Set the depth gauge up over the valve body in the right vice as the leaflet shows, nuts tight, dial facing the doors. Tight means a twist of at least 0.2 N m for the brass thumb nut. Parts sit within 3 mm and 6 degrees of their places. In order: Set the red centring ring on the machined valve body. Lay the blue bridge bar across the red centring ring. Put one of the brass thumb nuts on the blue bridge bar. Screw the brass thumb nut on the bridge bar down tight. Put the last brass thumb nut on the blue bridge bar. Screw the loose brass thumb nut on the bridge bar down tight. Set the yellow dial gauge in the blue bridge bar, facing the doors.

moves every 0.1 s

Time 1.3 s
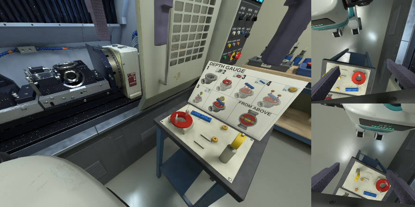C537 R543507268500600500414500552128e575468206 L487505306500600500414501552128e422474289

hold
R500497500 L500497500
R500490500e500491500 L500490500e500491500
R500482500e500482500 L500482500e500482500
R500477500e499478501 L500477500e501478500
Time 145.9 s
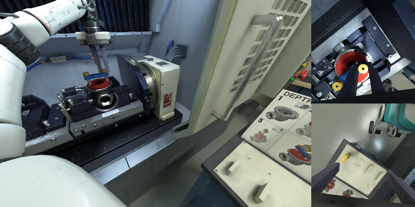C537 R592532242500600500414500552128e611496176 L431549385500600500600500507025e412508317

L500500500500556500500e499499499
L500500500500557500500
L500500500500557500500
L500500500500557500500
L500500500500558500500
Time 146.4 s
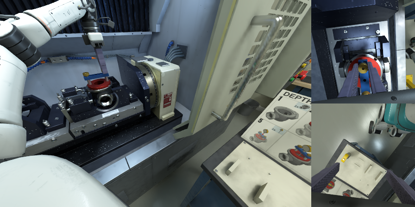C537 R592533242500600500414500552128e611496176 L431549385501600500547500412025e412509318

L500500500500558500500
L500500500500557500500
L500500500500557500500e500499499
L500500500500558500500
L500500500500558500500
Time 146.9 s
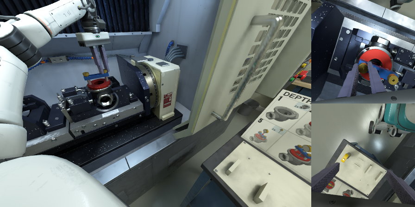C537 R592533242500600500414500552128e611496176 L431549385500600500443500418025e412510318

L500500500500558500500
L500500500500554500500
L500500500500534500500
L500500500501513500500
hold
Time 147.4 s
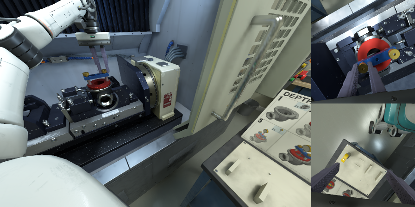C537 R592533242500600500414500552128e611496176 L431549385500600500403501477025e412511318

L500500500500501500500
hold
hold
L500500500500500500521
hold
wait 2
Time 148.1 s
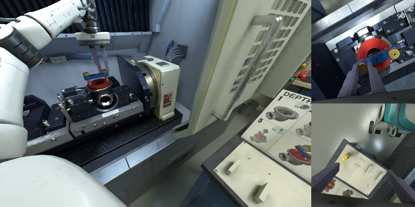C537 R592533242500600500414500552128e611496176 L431549385500600501403501477025e412511318

hold
hold
L500498500
L501487499
L504475495500499500500
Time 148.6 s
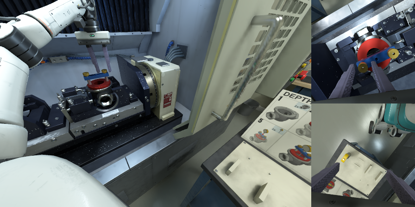C537 R592532242500600500414500552128e611496176 L431547385501600500403501477046e413509318

L517474482500498500500e501485493
L531480469500497501500e490485487
L538487459500497501500e485490486
L542492456499497500500e488495489
L543496455499497499500e492496492
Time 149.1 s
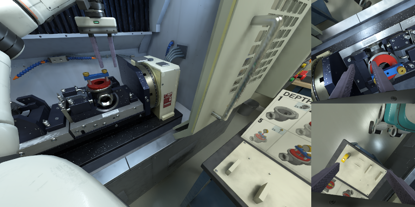C537 R592533242500600500414500552128e611496176 L447537368499600501404500472046e409503313

L543497455499496499500e497494494
L543498454499496499500e502493497
L544498454499497499500e506490498
L544498454499497499500e510487498
L544498454499497499500e515485498
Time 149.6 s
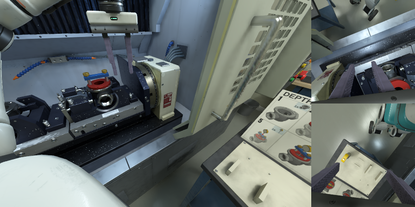C537 R592533242500600500414500552128e611496176 L471536344499600501406500466046e411498310

L545498455499497499500e519484497
L544498455499497499500e522482497
L544498454499497499500e525481496
L544498454499497499500e529480494
L545498454499497499500e532479492
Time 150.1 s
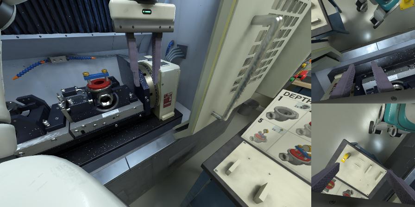C537 R592532242500600500414500552128e611496176 L495534319499600501408500461046e424487308

L544498454499497499500e534480491
L542498456499497499500e535482489
L539498460499497499500e534484488
L533498467e529488489
L525499475499499499500e522492491
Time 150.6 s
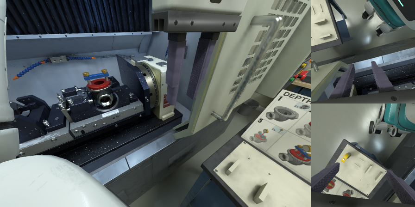C537 R592533242500600500414500552128e611496176 L516533297499600501410499456046e442478302

L514499486
hold
hold
hold
hold
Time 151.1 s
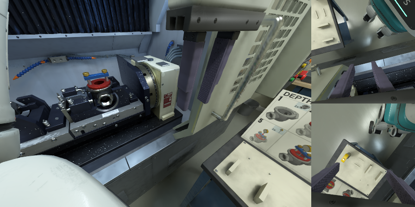C537 R592533242500600500414500552128e611496176 L519533294499600500410500455046e446477300

B500500495
B500500488
B500500479
B500500471
B500500463
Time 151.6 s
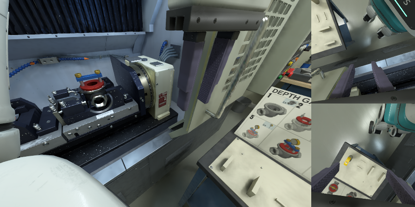C537 R592533242500600500414500552128e611496176 L519533294500600500410500456046e446477300

R500500499 L501500499 B500500456
B500500449
B500500442
B500500437
B500500432
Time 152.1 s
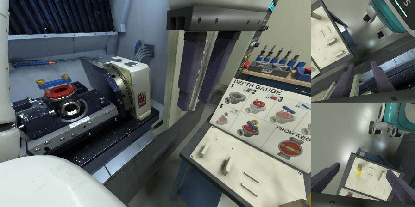C537 R592533242500600500414500552128e611496176 L520533294499600500410500456046e446477300

R500500499 B500500427
B500500424
B500500421
B500500420
B500500419
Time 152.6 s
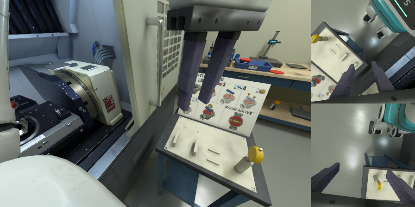C537 R592533242500600500414500552128e611496176 L520533294499600500410499456046e446477300

B500500419
B500500420
B500500422
L500500500 B500500425
B500500429
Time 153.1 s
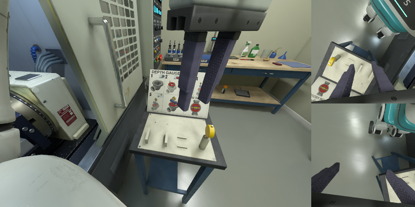C537 R592533242500600500414500552128e611496176 L520533294499600500410499456046e446477300

B500500433
B500500438
B500500444
B500500451
R500500501 B500500459
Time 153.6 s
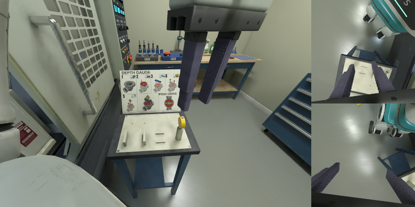C537 R592533242500600500414500552128e611496176 L520533294499600500410499456046e446477300

B500500466
B500500474
L499500501 B500500482
R500500501 B500500491
hold
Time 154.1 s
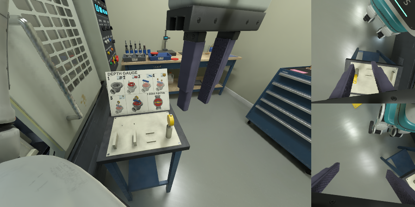C537 R592533242500600500414500552128e611496176 L519533294499600500410500456046e446477301

hold
hold
hold
L499503514503488502534
L498507529506475504500
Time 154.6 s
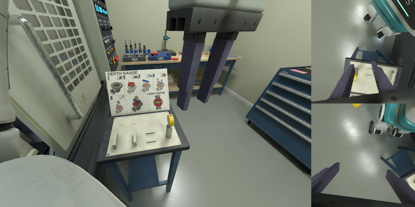C537 R592533242500600500414500552128e611496176 L519533296498600502414499449046e446477300

L498510538507467505500
L497513542507462507500e519497494
L496516544507459509500e526499495
L496519542506459510500e532505500
L496523539504459511500e535512506
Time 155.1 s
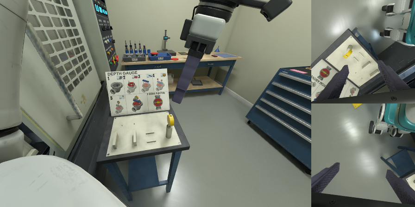C537 R592533242500600500414500552128e611496177 L517541319480598505469499405080e458477299

L496527537503461510500
L498535535502474507500e523526522
L499543532501487504500e513529526
L499547525501493502500e506529525
L499546517501494501500e503527522
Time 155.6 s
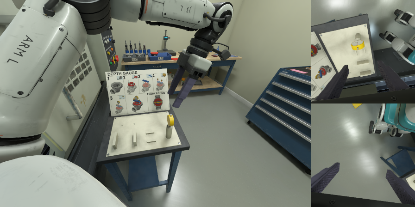C537 R592533242500600500414500552128e611496176 L516561336467594495513500401080e469491310

L500538508500496501500e502521516
L500529503500497500500e501515511
L500516501e499509507
hold
hold
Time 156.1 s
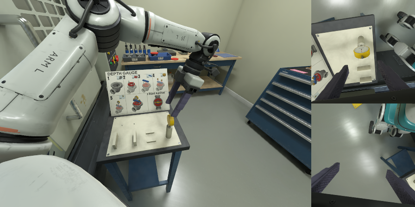C537 R592532242500600500414500552128e611496176 L516574339466594494519500402080e470498316

hold
L501510500
L501521500500501500500e501511507
L500529500e500518511
L501531500
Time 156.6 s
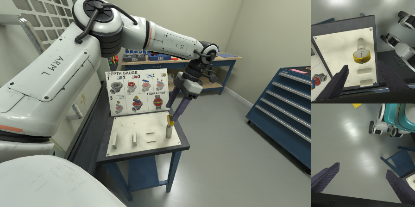C537 R592532242500600500414500552128e611496176 L516582339466594494517500402080e470502318

L500530500500500500500
L500526500e501515508
L500520500e499515508
L500515501e499512506
L500508500
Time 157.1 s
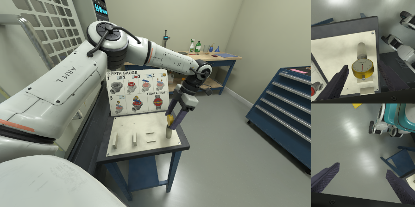C537 R592532242500600500414500552128e611496176 L516595339466594494518500402080e470510322

hold
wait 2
L500500500500500500460
L500500500500500500460
L500500500500500500460
hold
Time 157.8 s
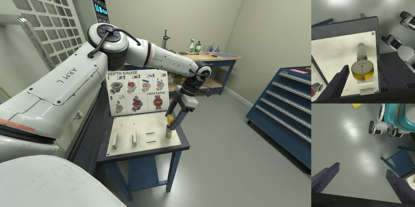C537 R592533242500600500414500552128e611496176 L516596339466594494518500402066e470511322

L500500500500500500460
L500500500500500500460
L500498500500500500490
L500487500500501500490
L500473500500502500490
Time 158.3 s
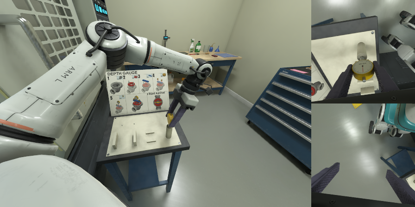C537 R592533242500600500414500552128e611496176 L516592339466594494516500401055e470510322

L500459500500503500500
L500448500500503500500
L500440499500504501500
L498438495500505501500
L494440486500504500500e494473485
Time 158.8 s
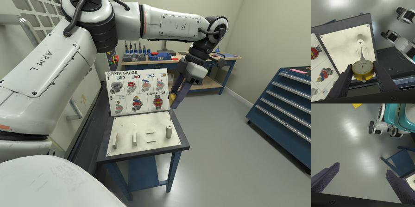C537 R592533242500600500414500552128e611496176 L515562337466594497509500400055e467499317

L490443477500507500500e488471483
L486449470500521501500e481468480
L484455466500536501500e475464474
L483461464499543501500e470464470
L483467464499543501500e468474475
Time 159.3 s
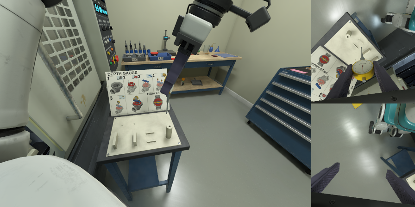C537 R592533242500600500414500552128e611496176 L508538322469594514462501408055e455480304

L486475468499536501500e471486486
L490483476499527501500e479494493
L495492487499515501500e489498497
Le497500499
L501500500499500500500
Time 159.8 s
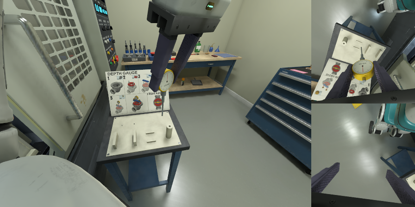C537 R592532242500600500414500552128e611496176 L504530311476594526427500431055e445476299

hold
hold
B500500505
B500500512
B499500521
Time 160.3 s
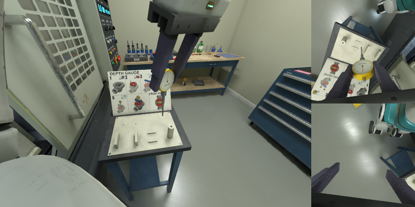C537 R592532242500600500414500552128e611496176 L504530311476594525428500431055e445476300

B499500529
L499500500 B498500537
R500500501 B498500544
B498500552
B498500558
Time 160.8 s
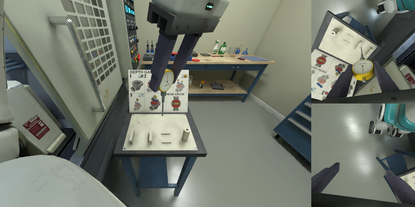C537 R592532242500600500414500552128e611496177 L504530311476594525428500431055e445476300

B498500564
R499500500 L499499500 B498500568
B497500573
B497500576
B497499579
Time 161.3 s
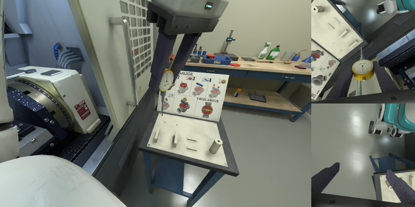C537 R592532243500600500414500552128e610496173 L504530311477594525428500431055e448476301

R500500500 B497499580
B497500581
B497500581
B497500580
B497500577
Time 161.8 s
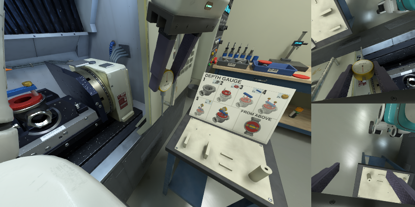C537 R592532243500600500414500552128e610495173 L504530311477594525428500431055e448476301

B497500574
B497500571
B498500566
B498500561
B498499555
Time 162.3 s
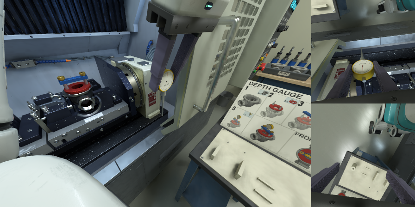C537 R592532243500600500414500552128e610495174 L504530311477594525428500431055e447476301

B498499548
B499500540
B499500532
R500500500 L501500500 B499500525
B499500517
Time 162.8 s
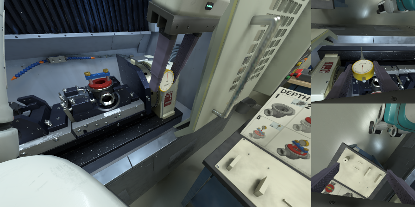C537 R592532243500600500414500552128e611496176 L504530311476594525428500431055e446476300

R501500498 B500500508
hold
hold
hold
hold
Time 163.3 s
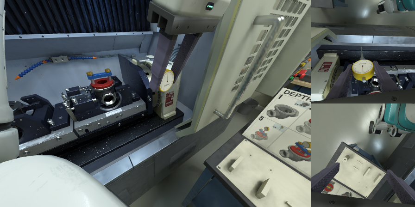C537 R592532242500600500414500552128e611496176 L504530311476594525428500431055e445476300

L490497509500501500500
L478493520500502500500
L467490529500502500500
L461488536500503500500e465511508
L457487539500504501500e463512505
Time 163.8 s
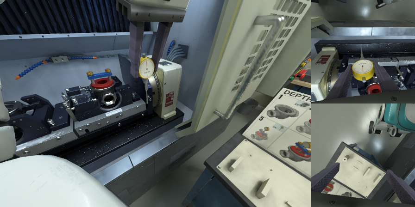C537 R592533242500600500414500552128e611496176 L488526325478594526424500435055e433480303

L455486540500504501500e465510500
L455486541500504501500e467507494
L454487542501504501500e471506492
L454487542501503501500e475507493
L454487542501503501500e480507496
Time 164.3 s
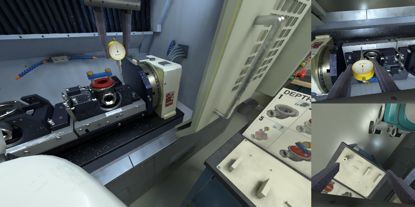C537 R592532242500600500414500552128e611496176 L463519348480594526420499440055e416485302

L454488542501503501500e484508498
L454490542501502501500e488508501
L454493542501502501500e492509503
L454495542501502501500e495508505
L456496541e499510509
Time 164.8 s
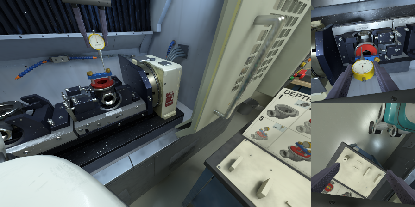C537 R592532242500600500414500552128e611496176 L438515370481594527417499444055e409490303

L460498538501501501500e502510511
L467499531501501501500
L476498522501501501500
L488498512
hold
